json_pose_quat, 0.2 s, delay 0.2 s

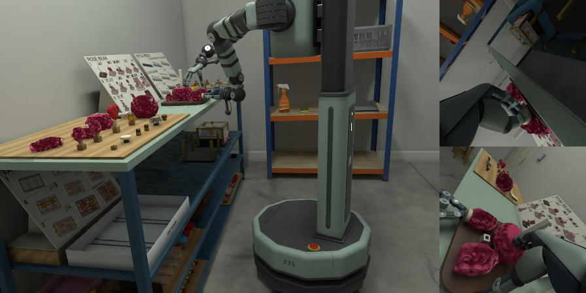R 640 -84 864, 4 9 -100, 33 94 10, 81, tips 13 -10 103, 18 89 104, 3 90 105, -11 90 102. L 522 -17 817, 95 32 -1, -32 95 0, 5, tips 13 -28 104, 20 -46 106, 6 -46 105, -9 -34 55. Base. Camera -397 1315 1026, 52 -80 -28, -85 -53 -7
{"right": {"position": [0.640, -0.084, 0.864], "rotation": [0.013, 0.169, 0.984, 0.048], "gripper": 0.081, "thumb": [0.013, -0.010, 0.103], "index": [0.018, 0.089, 0.104], "middle": [0.003, 0.090, 0.105], "ring": [-0.011, 0.090, 0.102]}, "left": {"position": [0.522, -0.017, 0.817], "rotation": [0.695, -0.115, 0.700, 0.116], "gripper": 0.005, "thumb": [0.013, -0.028, 0.104], "index": [0.020, -0.046, 0.106], "middle": [0.006, -0.046, 0.105], "ring": [-0.009, -0.034, 0.055]}, "base": [0.000, 0.000, 0.000]}

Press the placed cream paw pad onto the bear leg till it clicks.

{"right": {"position": [0.639, -0.085, 0.856], "rotation": [0.006, 0.170, 0.985, 0.035], "middle": [0.004, 0.084, 0.107]}, "left": {"position": [0.523, -0.017, 0.816], "rotation": [0.694, -0.116, 0.701, 0.117], "gripper": 0.000, "thumb": [0.013, -0.035, 0.104], "index": [0.020, -0.041, 0.106], "middle": [0.006, -0.042, 0.105]}}
